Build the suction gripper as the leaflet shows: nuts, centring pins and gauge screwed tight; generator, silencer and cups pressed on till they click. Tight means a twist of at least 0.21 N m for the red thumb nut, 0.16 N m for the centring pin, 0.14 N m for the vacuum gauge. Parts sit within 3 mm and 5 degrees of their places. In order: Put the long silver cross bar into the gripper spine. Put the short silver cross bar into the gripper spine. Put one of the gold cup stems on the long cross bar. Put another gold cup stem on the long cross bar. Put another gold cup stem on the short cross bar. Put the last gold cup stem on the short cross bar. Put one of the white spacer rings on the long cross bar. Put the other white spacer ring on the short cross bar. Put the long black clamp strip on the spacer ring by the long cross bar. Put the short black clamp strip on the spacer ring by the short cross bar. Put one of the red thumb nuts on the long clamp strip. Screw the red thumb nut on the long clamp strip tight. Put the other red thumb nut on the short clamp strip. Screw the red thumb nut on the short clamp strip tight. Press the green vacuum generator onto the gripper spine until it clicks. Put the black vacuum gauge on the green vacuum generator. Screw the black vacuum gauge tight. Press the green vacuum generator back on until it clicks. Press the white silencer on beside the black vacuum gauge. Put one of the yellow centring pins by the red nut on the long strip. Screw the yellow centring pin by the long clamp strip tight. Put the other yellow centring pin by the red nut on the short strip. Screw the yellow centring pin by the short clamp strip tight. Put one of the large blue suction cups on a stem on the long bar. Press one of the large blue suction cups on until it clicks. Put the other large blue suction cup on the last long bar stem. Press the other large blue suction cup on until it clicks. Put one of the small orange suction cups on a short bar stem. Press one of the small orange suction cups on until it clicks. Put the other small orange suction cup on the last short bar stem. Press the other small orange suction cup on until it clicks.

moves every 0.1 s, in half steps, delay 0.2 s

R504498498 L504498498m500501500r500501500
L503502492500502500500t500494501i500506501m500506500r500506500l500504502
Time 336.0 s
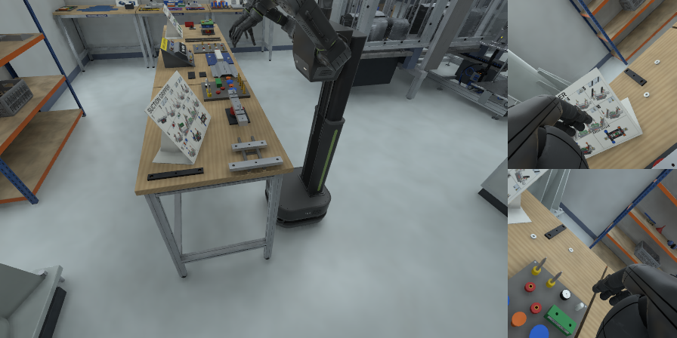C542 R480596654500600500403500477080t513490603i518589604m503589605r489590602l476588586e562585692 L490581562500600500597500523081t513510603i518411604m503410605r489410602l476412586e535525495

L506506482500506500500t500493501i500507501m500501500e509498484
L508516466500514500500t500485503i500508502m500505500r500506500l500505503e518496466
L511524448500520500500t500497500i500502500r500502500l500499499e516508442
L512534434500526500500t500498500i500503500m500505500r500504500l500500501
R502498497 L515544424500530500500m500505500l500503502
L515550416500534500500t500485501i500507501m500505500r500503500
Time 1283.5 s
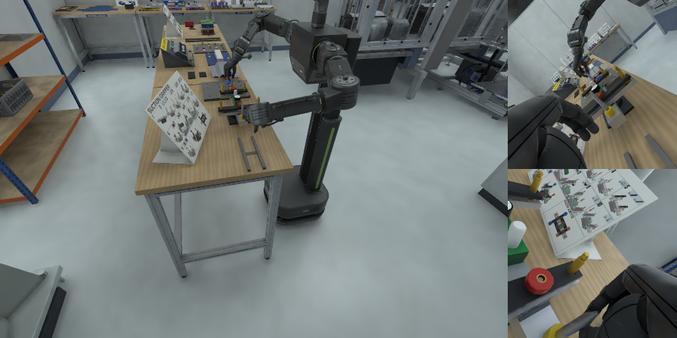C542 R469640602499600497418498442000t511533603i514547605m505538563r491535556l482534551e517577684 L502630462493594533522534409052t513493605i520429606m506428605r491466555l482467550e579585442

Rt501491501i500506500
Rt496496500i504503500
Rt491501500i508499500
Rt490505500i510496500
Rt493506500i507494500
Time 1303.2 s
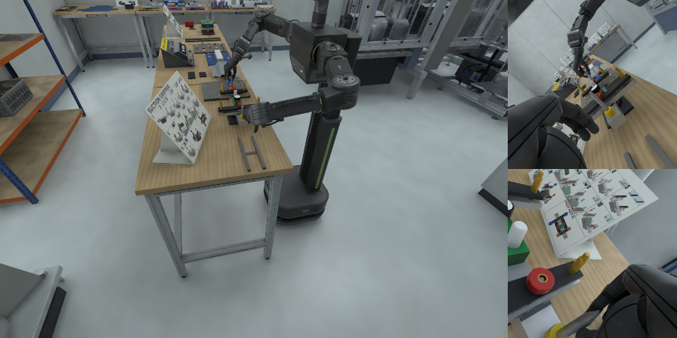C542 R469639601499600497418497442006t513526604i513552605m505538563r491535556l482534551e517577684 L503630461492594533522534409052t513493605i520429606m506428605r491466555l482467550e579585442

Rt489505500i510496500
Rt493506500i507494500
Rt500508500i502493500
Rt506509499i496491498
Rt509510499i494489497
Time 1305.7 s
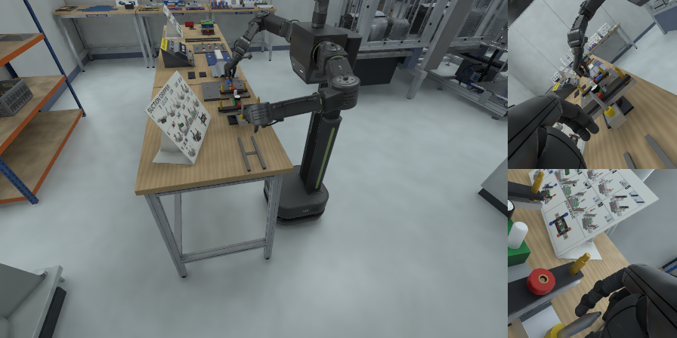C542 R469640601499600497418498442000t503532604i523547606m505538563r491535556l482534551e517577684 L503630461493594533522534409052t513493605i520429606m506428605r491466555l482467550e579585442

Ri497492498
Ri497493497
Rt507504499
Rt507504498
Rt508505498i497492496
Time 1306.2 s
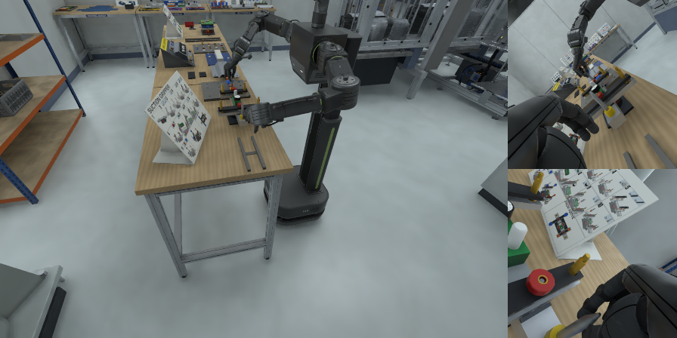C542 R469640601499600496418497442000t507534604i519547606m505538563r491535556l482534551e517577684 L502630461493594533522534409052t513493605i520429606m506428605r491466555l482467550e579585442

Ri497491496
Rt508505498
hold
Rt504495501i499502500
Rt503492501i498505500
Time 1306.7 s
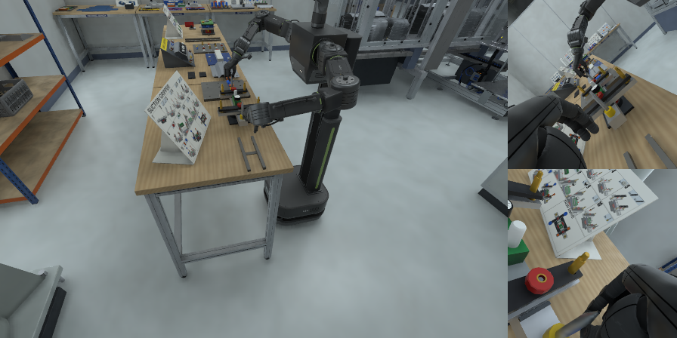C542 R469640601499600497418498442000t510534603i514547605m505538563r491535556l482534551e517577684 L502630462493594533522534409052t513493605i520429606m506428605r491466555l482467550e579585442

Rt503490501i499507500
Rt501493500i501504500
Rt495497500i505502500
Rt491502500i509498500
Rt489505500i509495500
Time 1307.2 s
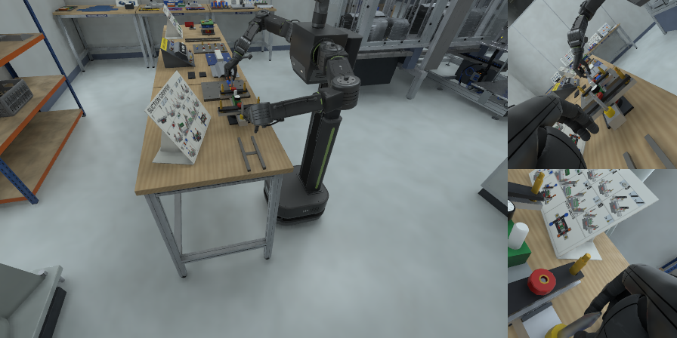C542 R469639601499600497418498442008t512524604i515553605m505538563r491535556l482534551e517577684 L503630461492594533522534409052t513493605i520429606m506428605r491466555l482467550e579585442

Rt494507500i506494500
Rt501508500i500492499
Rt507510499i496490498
Rt509510499i494489497
Rt508504500i495492498
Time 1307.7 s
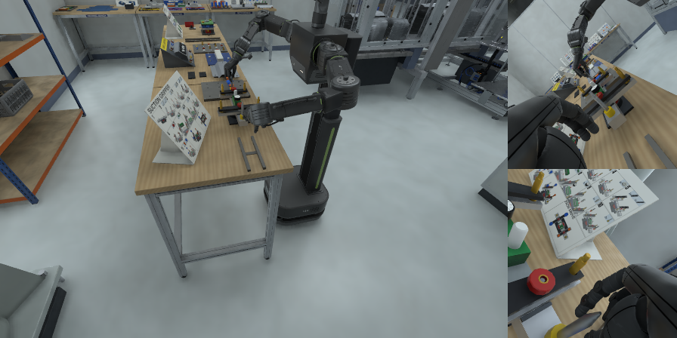C542 R469639601499600496418498442000t505533604i523546605m505538563r491535556l482534551e517577684 L503630461493594533522534409052t513493605i520429606m506428605r491466555l482467550e579585442

Rt507503499
Ri497493497
Rt506504498i497492496
Rt507504498i497492496
Ri497492496
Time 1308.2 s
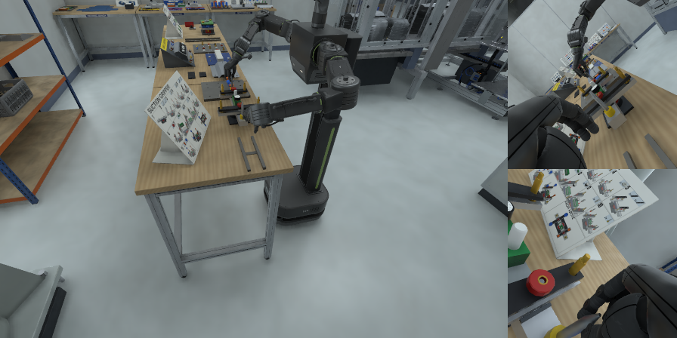C542 R469640601499600496418497442000t508535604i519547606m505538563r491535556l482534551e517577684 L502630461493594533522534409052t513493605i520429606m506428605r491466555l482467550e579585442

Rt507505498
hold
Rt506505498
Rt502493501i498503500
Rt502490501i498506500
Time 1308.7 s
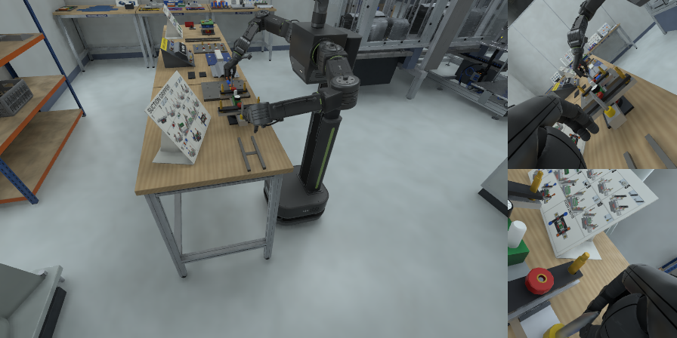C542 R469640601499600497418498442000t511535603i515547605m505538563r491535556l482534551e517577684 L502630461493594533522534409052t513493605i520429606m506428605r491466555l482467550e579585442

Rt502490501i499506500
Rt497495500i503503500
Rt492500500i507500500
Rt490504500i510496500
R502500501t492506500i508495500
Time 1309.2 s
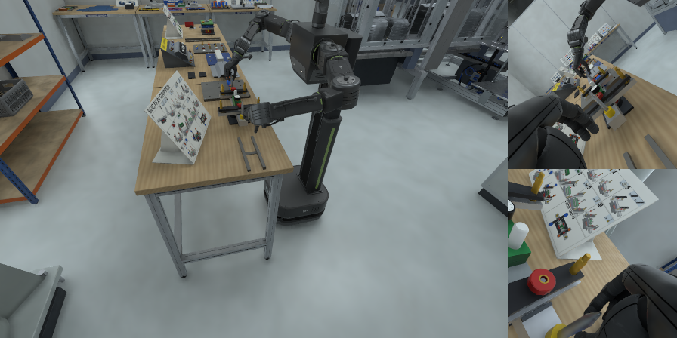C542 R469639601499600497418498442007t509525604i516553605m505538563r491535556l482534551e517577684 L503630461492594533522534409052t513493605i520429606m506428605r491466555l482467550e579585442

Rt498507500i503493500
Rt505509500i497491499
Rt508510499i494489497
Rt509506499i495492497
hold
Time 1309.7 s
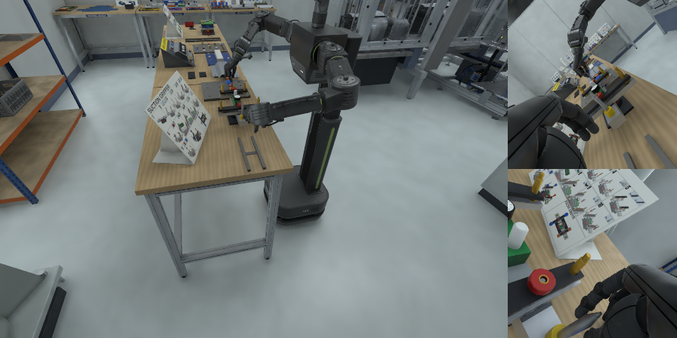C542 R469640601499600497418497442000t506534604i522546606m505538563r491535556l482534551e517577684 L503630461493594533522534409052t513493605i520429606m506428605r491466555l482467550e579585442

Rt508504499i497493497
Ri497493497
Rt508505498i496492496
hold
Rt509506497i497491496
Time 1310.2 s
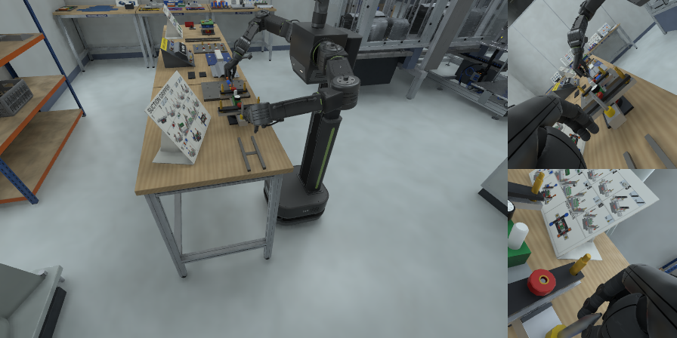C542 R469640601499600496418498442000t507533604i519547606m505538563r491535556l482534551e517577684 L503630461493594533522534409052t513493605i520429606m506428605r491466555l482467550e579585442

hold
Ri499491497
Rt503496501i498501500
Rt503493501i498505500
Rt503492501i499506500
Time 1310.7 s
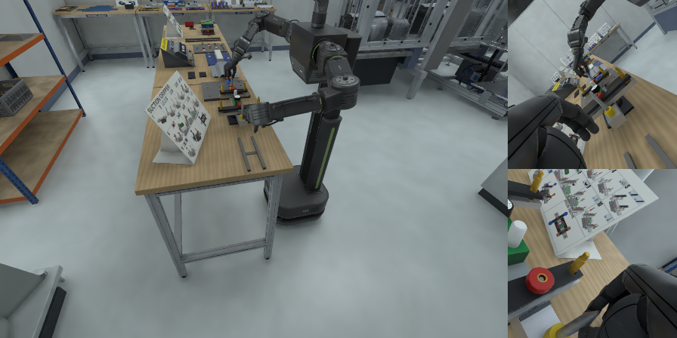C542 R469640601499600497418498442000t511532604i514548605m505538563r491535556l482534551e517577684 L502630462493594533522534409052t513493605i520429606m506428605r491466555l482467550e579585442

Rt499495500i502504500
Rt493499500i506501500
Rt489503500i509497500
Rt490505500i509495500
Rt496507500i505494500
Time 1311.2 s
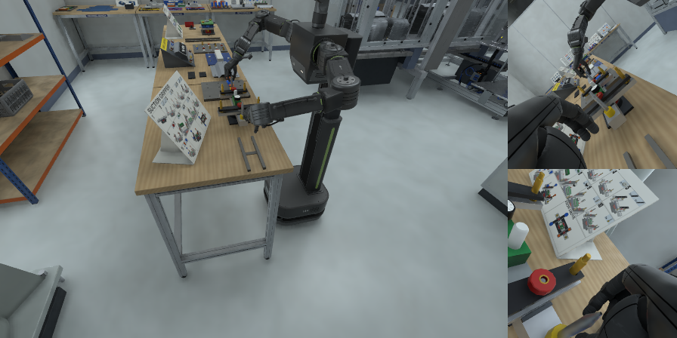C542 R469640601499600497418498442007t507525605i519552605m505538563r491535556l482534551e517577684 L503630461493594533522534409052t513493605i520429606m506428605r491466555l482467550e579585442

Rt503508500i499492499
Rt508510499i495490498
Rt508509498i494489496
Rt507504499i496492497
R502500504i497493497
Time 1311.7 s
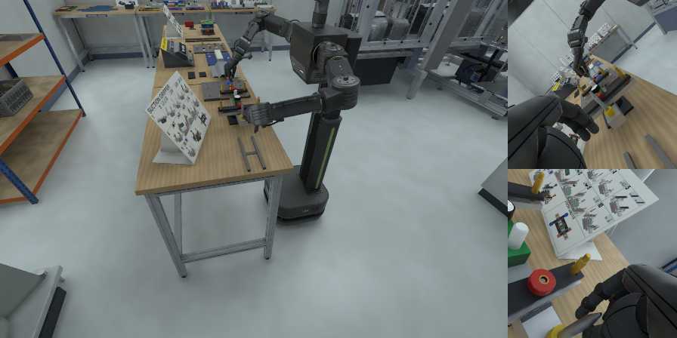C542 R469640601499600497418498442000t507535604i521546606m505538563r491535556l482534551e517577684 L503630461493594533522534409052t513493605i520429606m506428605r491466555l482467550e579585442

Rt506503499
Rt506503499i497493497
Rt506503499
Rt506504498i497492496
Rt507504498
hold
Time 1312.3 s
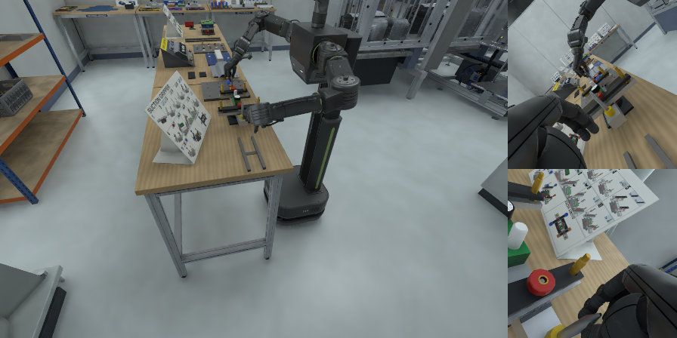C542 R469640601499600496418497442000t508535604i518547606m505538563r491535556l482534551e517577684 L502630461493594533522534409052t513493605i520429606m506428605r491466555l482467550e579585442

Ri499492497
Rt500493501i499503500
Rt499490501i500505500
Rt498491501i502505500
Rt496496501i504502500
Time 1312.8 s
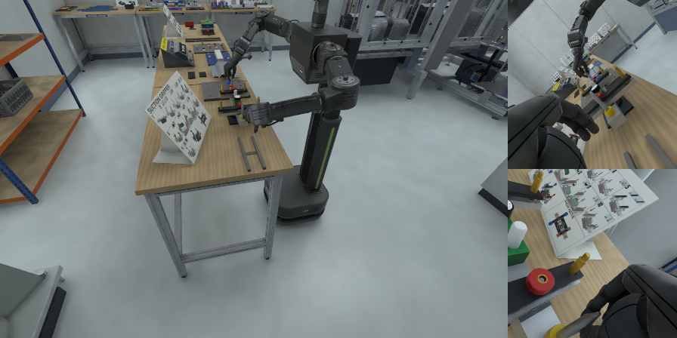C542 R469640601499600496418498442000t510532603i515549605m505538563r491535556l482534551e517577684 L502630461493594533522534409052t513493605i520429606m506428605r491466555l482467550e579585442

Rt494501500i506498500
Rt493504500i507496500
Rt496505500i505495500
Rt501507500i500494499
Rt506509499i495491498
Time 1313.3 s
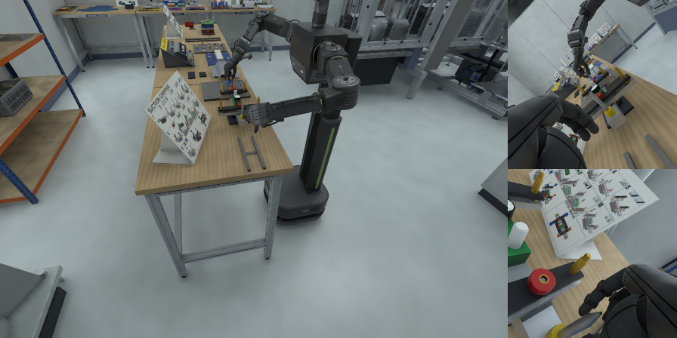C542 R469640601499600497418498442003t502528604i523550605m505538563r491535556l482534551e517577684 L503630461493594533522534409052t513493605i520429606m506428605r491466555l482467550e579585442

Rt509510499i494489497
Rt508505500i495492498
Rt507503500
hold
Rt507504499i498493497
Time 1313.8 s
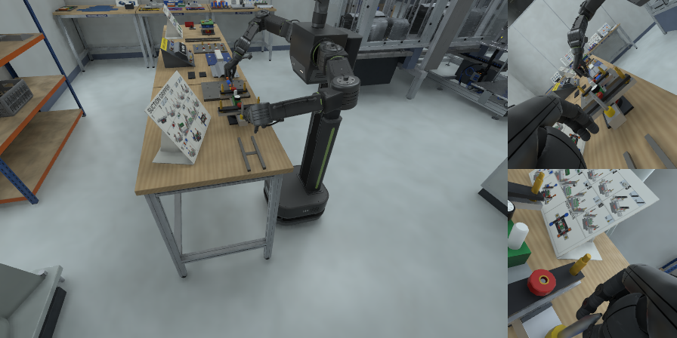C542 R469640601499600497418498442000t506534605i520546606m505538563r491535556l482534551e517577684 L503630461493594533522534409052t513493605i520429606m506428605r491466555l482467550e579585442

hold
hold
Rt507505498
Ri498492497
hold
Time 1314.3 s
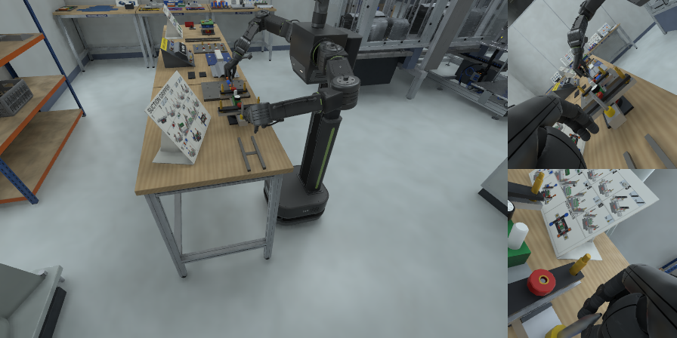C542 R469640601499600496418498442000t507533604i519547606m505538563r491535556l482534551e517577684 L503630461493594533522534409052t513493605i520429606m506428605r491466555l482467550e579585442

Rt499497500i500500499
Rt497495500i502503499
Rt497494500
Rt497497501i503502500
Rt497500500i503499500
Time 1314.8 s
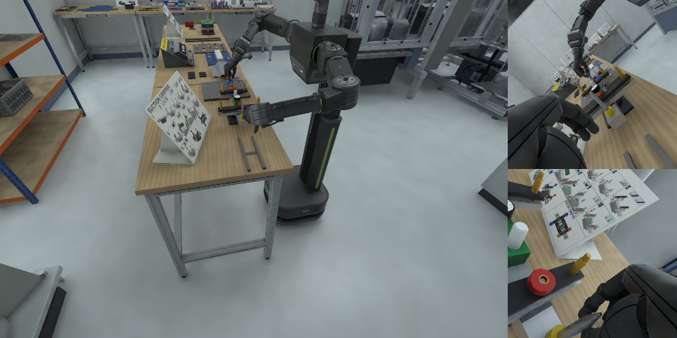C542 R469640601499600497418498442001t506530604i520549605m505538563r491535556l482534551e517577684 L503630461493594533522534409052t513493605i520429606m506428605r491466555l482467550e579585442

Rt496502500i503498500
Rt497503500i502497500
Rt501504500i500496500
Rt506507500i497493499
Rt509509499i494490497
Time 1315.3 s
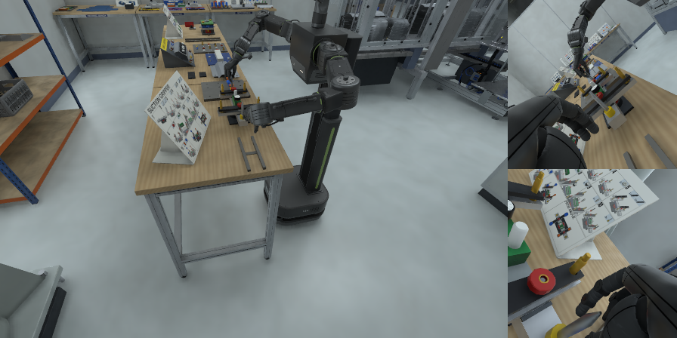C542 R469640601499600497418498442001t501529604i524548605m505538563r491535556l482534551e517577684 L503630461493594533522534409052t513493605i520429606m506428605r491466555l482467550e579585442

Rt510506499
Ri496493497
hold
hold
hold
hold
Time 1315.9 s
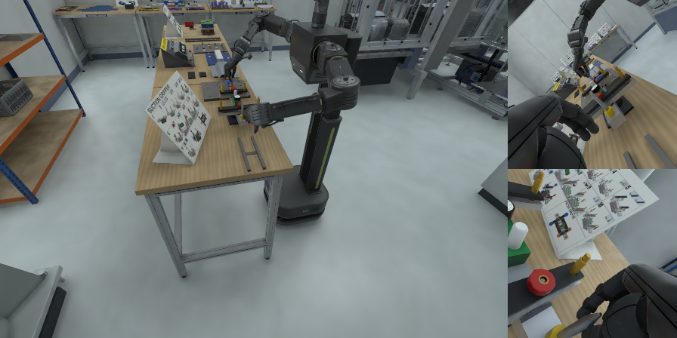C542 R469640601499600496418498442000t507534604i520547606m505538563r491535556l482534551e517577684 L503630461493594533522534409052t513493605i520429606m506428605r491466555l482467550e579585442

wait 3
Rt504506499i497491497
Rt501503499i498495498
Rt497497500i502500499
Rt496495500i504502499
Rt498494500i502503499
Rt502493500i497504500
Rt506494500i493504500
Rt508496500i492504500
Rt499501500i501500500
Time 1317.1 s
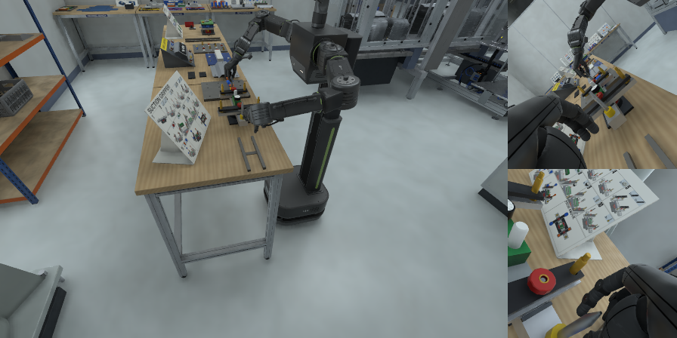C542 R469640601499600497418498442004t505527604i521551605m505538563r491535556l482534551e517577684 L503630461493594533522534409052t513493605i520429606m506428605r491466555l482467550e579585442

Rt503500500i498501500m500499499
Rt503500500i497501500r500499499l500499500
hold
hold
R503498500503500500500t501499500
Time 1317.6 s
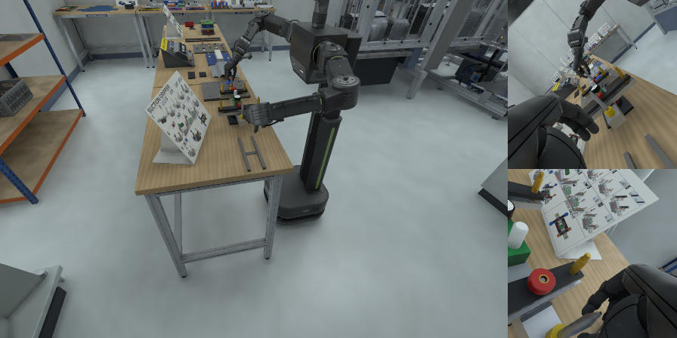C542 R469640601499600497418498442007t511525604i515554605m505537562r491534556l482533551e517577684 L503630461493594533522534409052t513493605i520429606m506428605r491466555l482467550e579585442

R504498498
R504496498503500500500
R503498500
hold
hold
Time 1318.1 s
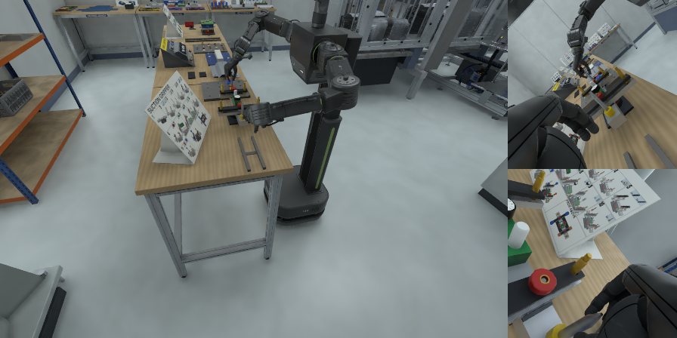C542 R470639601500600498418499442008t513524604i513554605m505537562r491534555l482533550e516576683 L503630461493594533522534409052t513493605i520429606m506428605r491466555l482467550e579585442

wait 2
Rt500504500i500497500
hold
Rt500504500i500497500
Rt500504500i500496500
Rt500504500
Rt500499500i500496500
Rt500503499i500498499l500500499
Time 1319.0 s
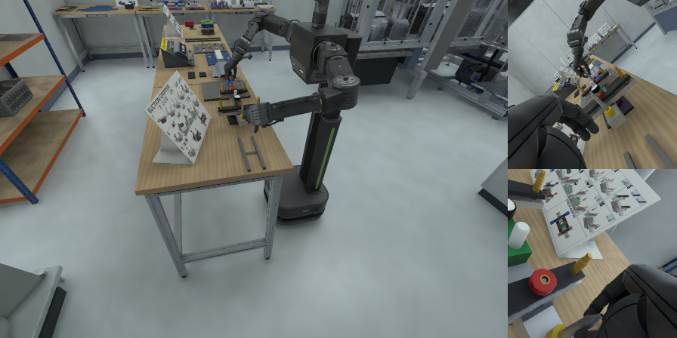C542 R470639601500600498418499442003t513528605i513550605m506537562r491534555l482533550e516576683 L503630461493594533522534409052t513493605i520429606m506428605r491466555l482467550e579585442

Rt501508497i501493497m500500498r500500498l500500498
Rt501510497i501493497m500500497l501500498
Ri501493498r500500497l501500498
R502498501m500500497l501500498
Rm500500497r500500498
Rr500500498l500500498
hold
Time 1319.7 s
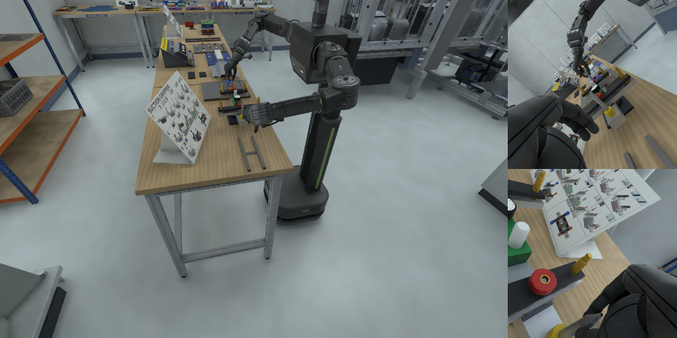C542 R470639601500600498418499442001t513529604i513549605m506537558r491534552l483533547e516576683 L503630461493594533522534409052t513493605i520429606m506428605r491466555l482467550e579585442

Rm500500497r500500498l500500498
hold
Rr500501498l500501498
Rm500500498r500501498
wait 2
Rt501507498m500500501r500500501l500500501
Rt500498500i500502500m500500502r500500502
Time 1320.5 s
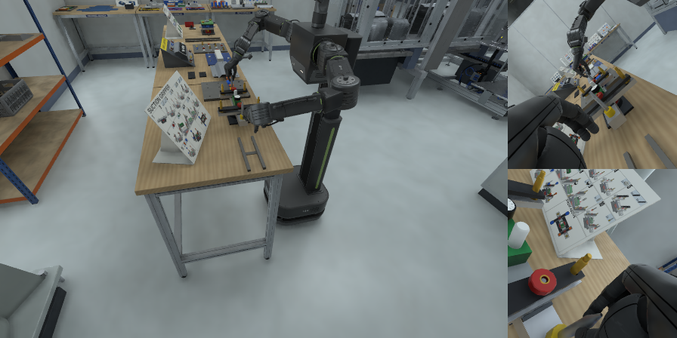C542 R470639601500600498418499442001t513529604i513549605m506537554r492534549l482534544e516576683 L503630461493594533522534409052t513493605i520429606m506428605r491466555l482467550e579585442

Rt499495500i500505500m500500503l500499502
Rt496496500i503504500m500500503r500499502
Rt493499500i507501500r500499502l501500502
Rt490503500i509497500m500500502
Rt492505500i508495500r500500502
Rt498507500i503494500l500500501
Rt505509499i498492498m500500501
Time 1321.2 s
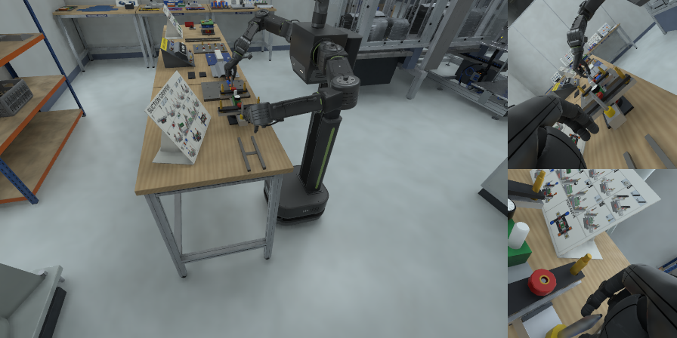C542 R469639601500600498418499442005t504526604i521551605m506537558r492533552l482533547e516576683 L503630461493594533522534409052t513493605i520429606m506428605r491466555l482467550e579585442

Rt509511498i495489497r500500501
Rt509506499i495492497m500500501l500500501
Ri496493498
Rm500500501
Rt508506498i497493497
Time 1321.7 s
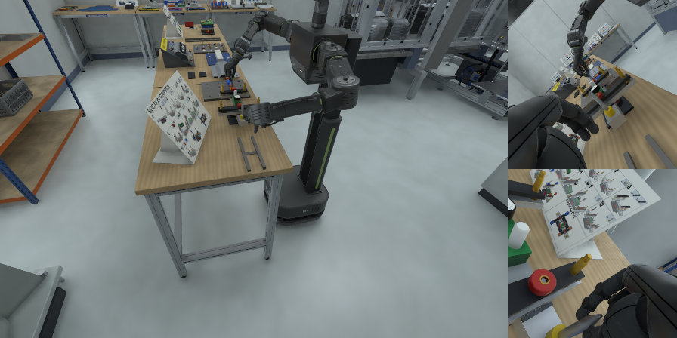C542 R469639601500600498418499442000t506533604i520546605m506537559r492534553l482533548e516576683 L503630461493594533522534409052t513493605i520429606m506428605r491466555l482467550e579585442

hold
Rt509507497i497492496
Ri497492496r500500501
hold
hold
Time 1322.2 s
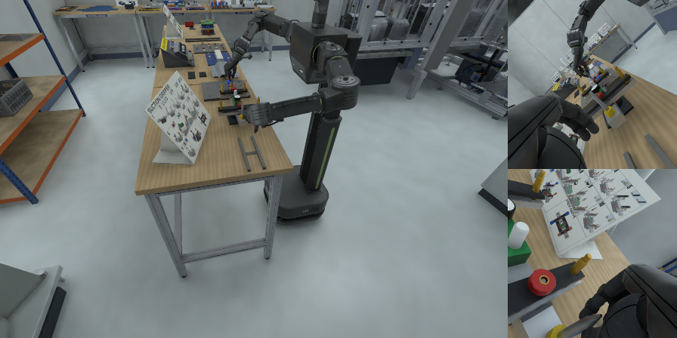C542 R469639601500600498418499442000t507532604i516548605m506537560r492534554l482533548e516576683 L503630461493594533522534409052t513493605i520429606m506428605r491466555l482467550e579585442

Rt505497500i498501500
Rt505494500i499504500
Rt505493500i499506500
Rt501495500i501504500
Rt494499500i505501500
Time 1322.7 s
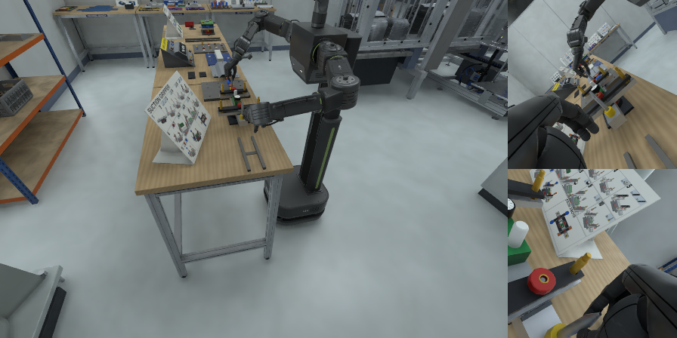C542 R470639601500600498418499442004t513527604i513551605m506537560r492534554l482533548e516576683 L503630461493594533522534409052t513493605i520429606m506428605r491466555l482467550e579585442

Rt490502500i509498500
Rt489505500i509495500
Rt494506501i505494500
Rt501508500i499492499
Rt508510499i496490498
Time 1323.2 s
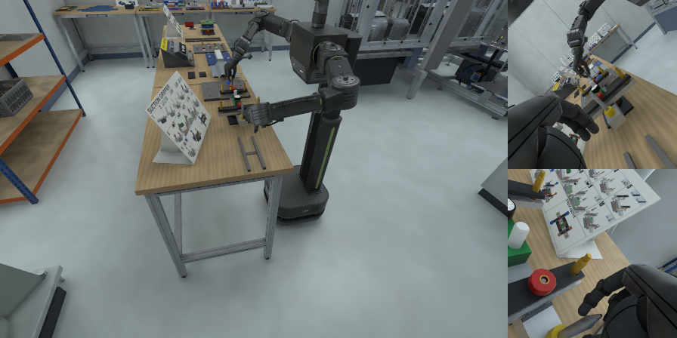C542 R469639601500600498418499442002t502528604i523549605m506537560r492534554l482533548e516576683 L503630461493594533522534409052t513493605i520429606m506428605r491466555l482467550e579585442

Rt509510498i495490497
Rt508505499i496493498
hold
Rt508505499
Rt509506498i497493496
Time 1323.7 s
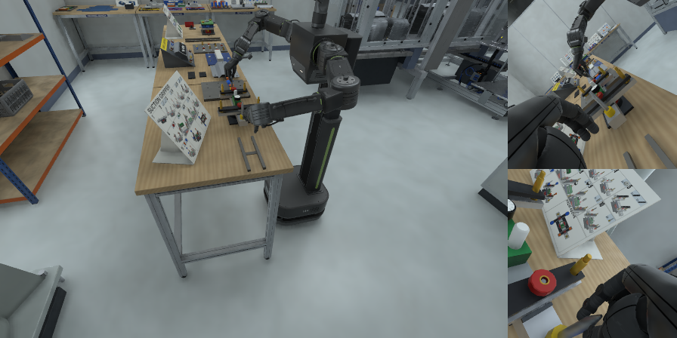C542 R469639601500600498418499442000t505533604i519546606m506537560r492534554l482533548e516576683 L503630461493594533522534409052t513493605i520429606m506428605r491466555l482467550e579585442

hold
Rt510507497i497492496
Ri497492497
Ri498491497
hold
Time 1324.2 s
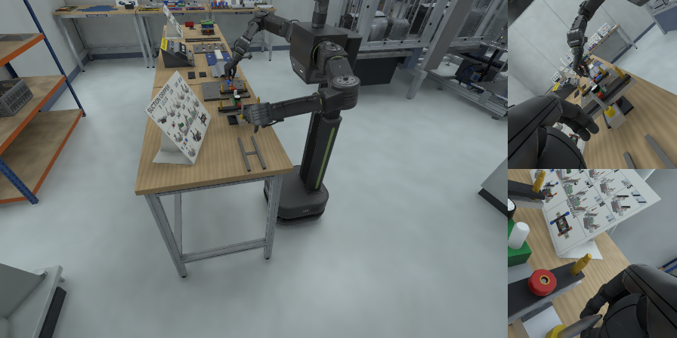C542 R469639601500600498418499442000t508531604i515548605m506537560r492534554l482533548e516576683 L503630461493594533522534409052t513493605i520429606m506428605r491466555l482467550e579585442

Rt504497500i499502500
Rt503494500i499506500
Rt502494500i500506500
Rt497497500i503503500
Rt492500500i508499500
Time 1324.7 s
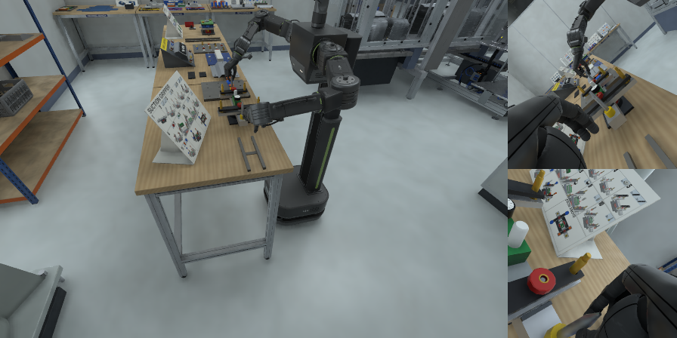C542 R470639601500600498418499442005t513526604i513552605m506537560r492534554l482533548e516576683 L503630461493594533522534409052t513493605i520429606m506428605r491466555l482467550e579585442

Rt490504500i510496500
Rt493506500i508494499
Rt499507500i502493499
Rt505509499i497491498
Rt508510498i494490497
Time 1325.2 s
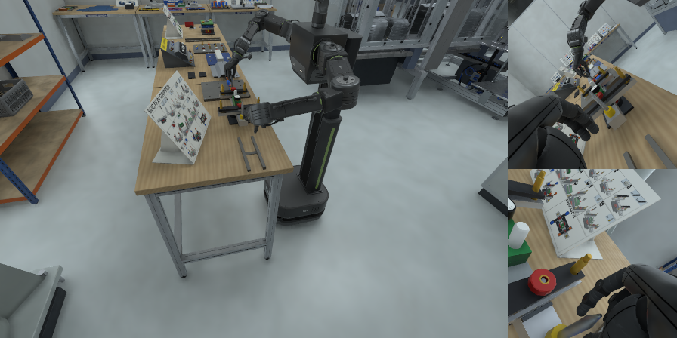C542 R469639601500600498418499442000t503530604i524548605m506537560r492534554l482533548e516576683 L503630461493594533522534409052t513493605i520429606m506428605r491466555l482467550e579585442

Rt508506500i495493498
hold
Rt508505499
Rt507505498i497493497
hold
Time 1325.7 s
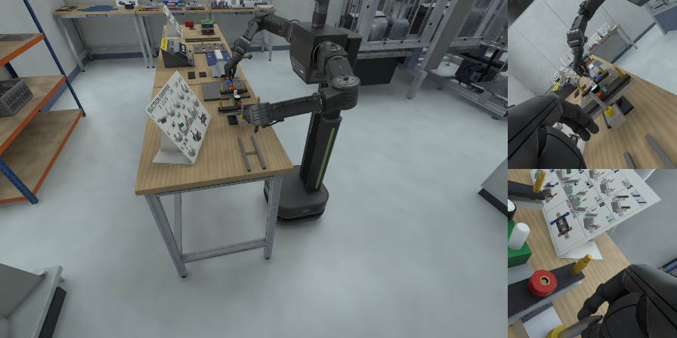C542 R470639600500600498418499442000t508534604i519546605m506537560r492534554l482533548e516576683 L503630461493594533522534409052t513493605i520429606m506428605r491466555l482467550e579585442

Rt507505497
Rt508506497i498492496
hold
Ri499492497
Rt503496500i498502500
